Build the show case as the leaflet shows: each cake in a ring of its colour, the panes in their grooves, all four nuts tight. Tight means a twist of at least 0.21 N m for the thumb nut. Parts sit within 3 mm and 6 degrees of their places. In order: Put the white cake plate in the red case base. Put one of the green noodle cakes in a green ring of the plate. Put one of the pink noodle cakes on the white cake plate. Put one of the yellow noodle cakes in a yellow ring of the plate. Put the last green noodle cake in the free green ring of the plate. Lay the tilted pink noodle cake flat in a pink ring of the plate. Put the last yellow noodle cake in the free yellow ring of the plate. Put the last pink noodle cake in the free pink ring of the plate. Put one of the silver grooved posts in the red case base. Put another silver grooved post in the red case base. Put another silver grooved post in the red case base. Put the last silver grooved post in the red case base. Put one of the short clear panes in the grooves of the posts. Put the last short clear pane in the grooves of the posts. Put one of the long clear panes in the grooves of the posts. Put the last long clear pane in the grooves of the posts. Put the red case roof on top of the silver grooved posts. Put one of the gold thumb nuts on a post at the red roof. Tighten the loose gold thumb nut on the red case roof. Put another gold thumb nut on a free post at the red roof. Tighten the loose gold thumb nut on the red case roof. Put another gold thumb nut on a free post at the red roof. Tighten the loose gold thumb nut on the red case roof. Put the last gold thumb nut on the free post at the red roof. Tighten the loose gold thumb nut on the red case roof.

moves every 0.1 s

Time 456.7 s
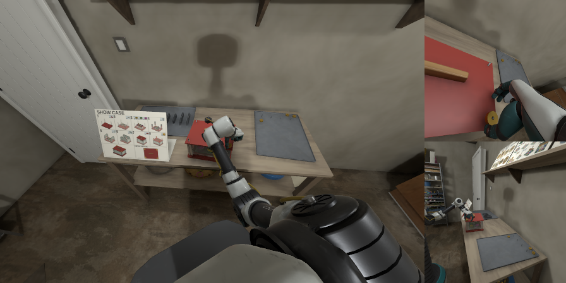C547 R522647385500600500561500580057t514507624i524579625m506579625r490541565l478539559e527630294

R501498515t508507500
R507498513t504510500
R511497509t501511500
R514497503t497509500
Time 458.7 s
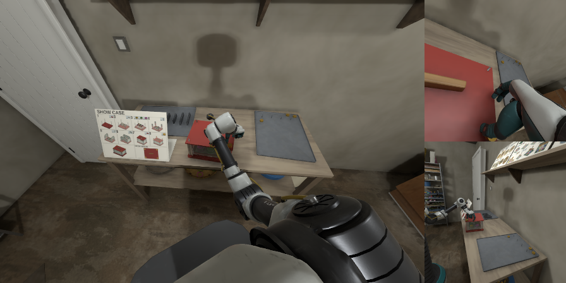C548 R524646389500600500561500579054t522509624i524579625m506579625r490541565l478539559e529628297

R515498497t495514500
R513498490t492509499
R510499486t491504499
R503499484t493499500
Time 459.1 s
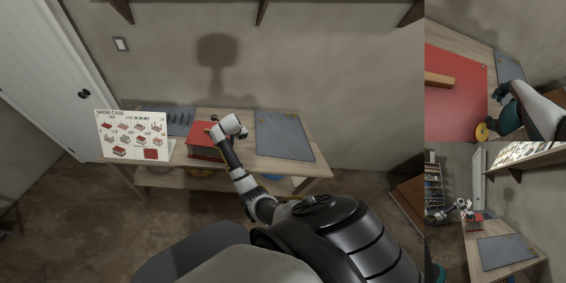C548 R528646386500600500561500579042t515522623i524579625m506579625r490541566l478539559e533629296

R498499484t495496500
R492499487t498494501
R488500491t500493501
R486498497t502493501
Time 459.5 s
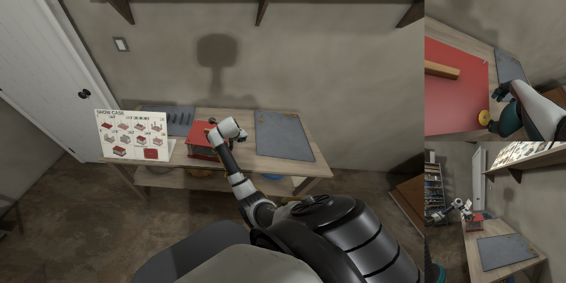C547 R526647382500600500561500579046t509517624i524579625m506579625r490541566l478539559e532631292

R485498502t505494501
R486498507t507495501
R490498511t509499500
R495498514t509503500
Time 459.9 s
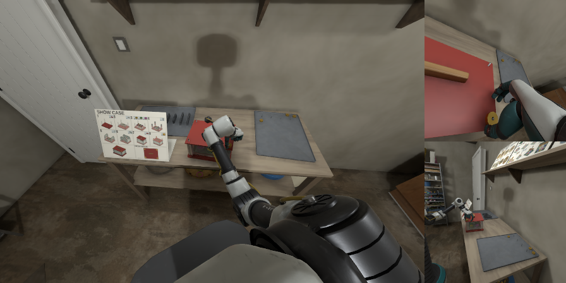C547 R521647385500600499561501579057t513507624i524579625m506579625r490541566l478539559e527630294

R501498515t508506500
R508498513t505509500
R512498509t501510500
R514498502t498508500
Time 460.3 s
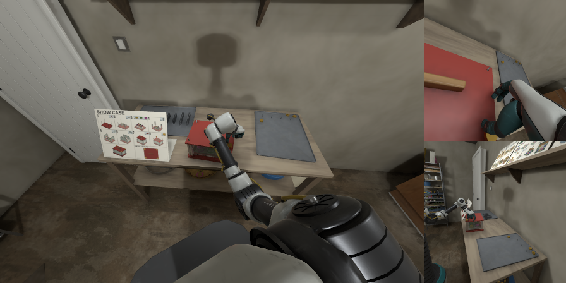C548 R524647389500600499561501579050t522514624i524579625m506579625r490541566l478539559e529628297

R513497496t496505500
R512497490t493504500
R509498486t491500500
R504499484t491497500
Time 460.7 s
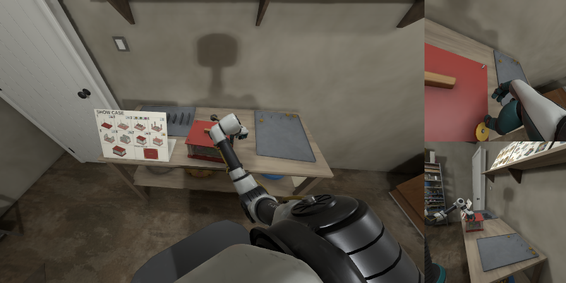C548 R528646386500600500561500579040t518524624i524579625m506579625r490541566l478539559e533629295

R499499484t492493500
R492499486t494490500
R488499490t497490500
R485498496t500492500
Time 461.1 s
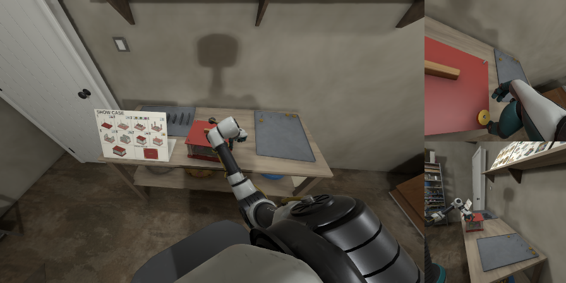C547 R525646382500600500561500579050t510514624i524579625m506579625r490541566l478539559e532631292

R485498502t503494500
R488499507
R492499510t505500501
R497498512t505504501
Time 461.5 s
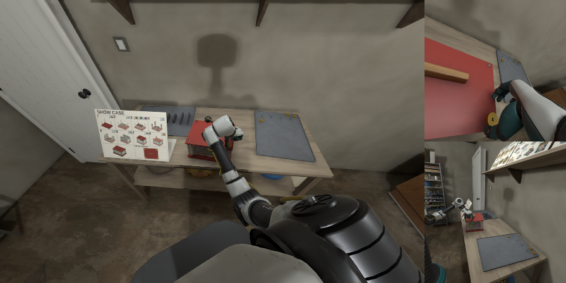C547 R521647385500600499561500579058t512506624i524579625m506579625r490541566l478539559e527629294

R502498512t505507501
R507498511t504510501
R511498508t502513500
R510498504t499514500
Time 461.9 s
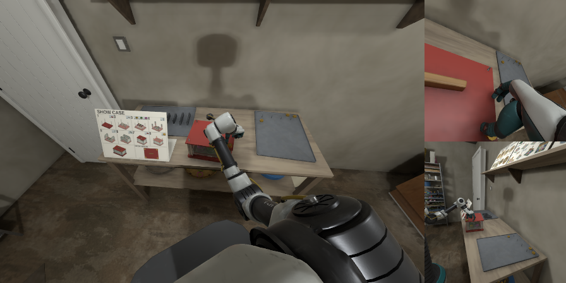C548 R524646389500600500561500579053t521511625i524579625m506579625r490541566l478539559e529628297

Rt495513499
Rt493508499
Rt492505499
Rt492502499
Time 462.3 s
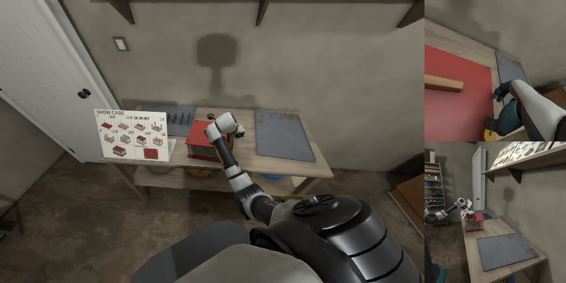C548 R524646389500600500561500579043t518521624i524579625m506579625r490541566l478539559e529628297

Rt493499500
R502499497t495496500
R504499497t496493501
R505500496t496492500
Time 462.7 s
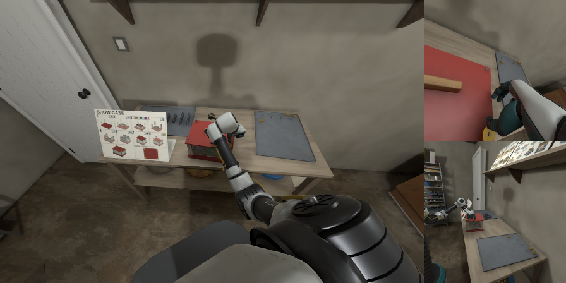C548 R525646389500600500561500579042t515522624i524579625m506579625r490541566l478539559e530628297

R505500495500500499500t496491500
R505500494t496490500
R505500493t496489501
R504500492t496488501
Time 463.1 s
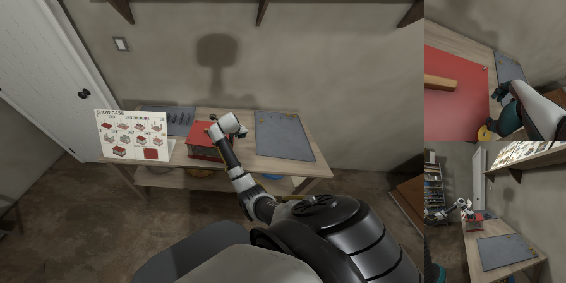C548 R527646388500600500561499579044t514520624i524579625m506579625r490541566l478539559e532628296

R502500491t497487501
R501500491t498487500
R500500491t500486500
R498500491
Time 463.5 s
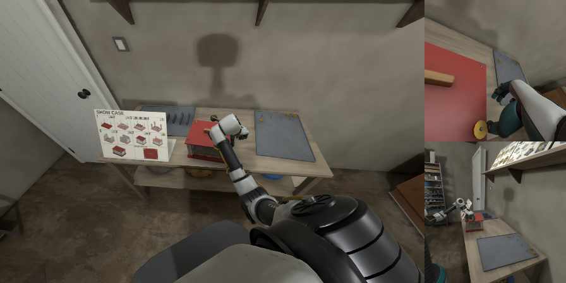C548 R528646386501600500561500579049t510514624i524579625m506579625r490541566l478539559e533629295

R497500491t503488500
R496499492t505491500
R497499492t505494500
R496499494t505498500
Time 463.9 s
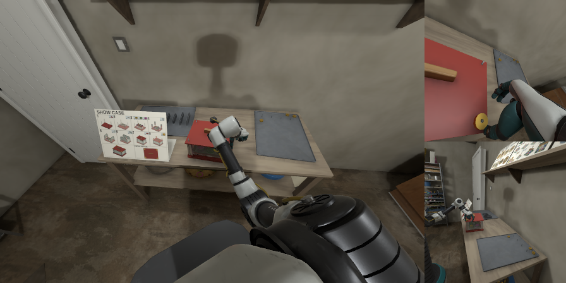C548 R528646383501600500561500579059t513505624i524579625m506579625r490541566l478539559e533630293

R495499496t505501500
R494498497t503504500
R494498496t503505500
R494498498t503506501
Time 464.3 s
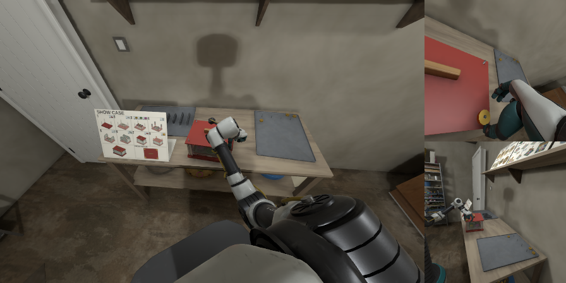C547 R526646382501600500561500579055t515508624i524579625m506579625r490541566l478539559e531631292

R493498500t503506501
R493498501t503506501
R493499501t505506500
R494499503t505507500
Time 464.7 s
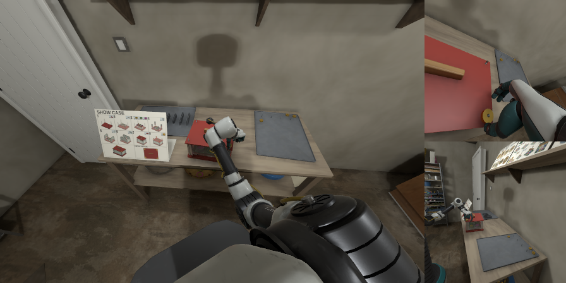C547 R524646382501600500561500579053t513510625i524579625m506579625r490541566l478539559e529630292

R495499505t505507500
R495498506501500500500t506508500
R496498506t506510499
R497498507
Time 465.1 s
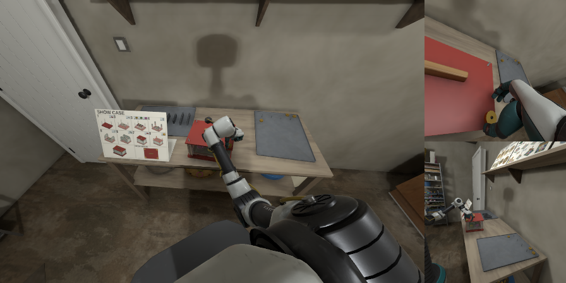C547 R522647384501600500561500580055t515509625i524579625m506579625r490541566l478539559e528630293

R499498508t505512499
R500498508t504514499
R502498507t502515499
R503498507t500515499
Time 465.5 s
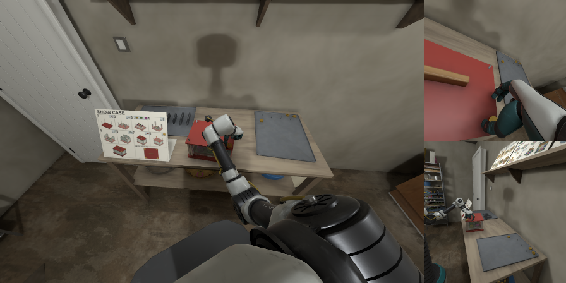C547 R522646387500600500561500579050t522514624i524579625m506579625r490541566l478539559e527629295

R505499506t496512499
R506498504t494509499
R505498501t494502500
R505498500t494498500
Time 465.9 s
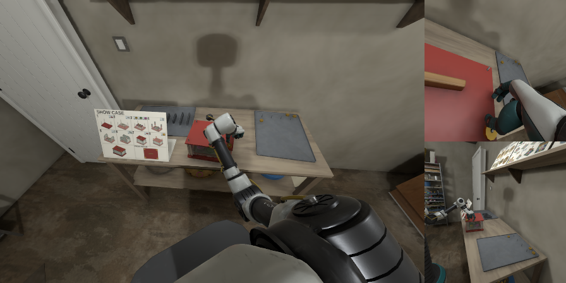C548 R523646388500600500561499579039t519525624i524579625m506579625r490541566l478539559e528628296

R505498500t494494500
R506499499t494492500
R506499498t495491500
R506500496t495491501
